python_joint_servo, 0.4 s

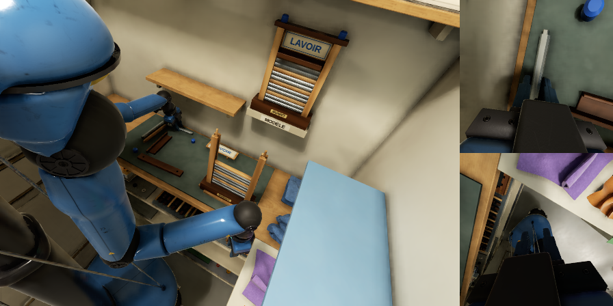R joints 35 -8 118 0 -110 0, 320 -385 981, 0 0 -100, -58 -82 0, 26. L joints 13 24 59 8 -64 -86, 634 313 893, 34 -6 -94, -89 -34 -30, 24. Torso joints 831. Base. Camera 39 -481 1696, 59 40 -70, 67 -73 15
right.servo_j([0.615, -0.147, 2.066, 0.001, -1.923, -0.001])
right.gripper.move(0.026)
left.servo_j([0.225, 0.413, 1.035, 0.144, -1.124, -1.500])
left.gripper.move(0.024)
torso.move(0.831)
base.move(0.000, 0.000, 0.000)

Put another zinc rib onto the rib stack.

left.servo_j([0.230, 0.460, 0.957, 0.155, -1.141, -1.504])
left.gripper.move(0.000)
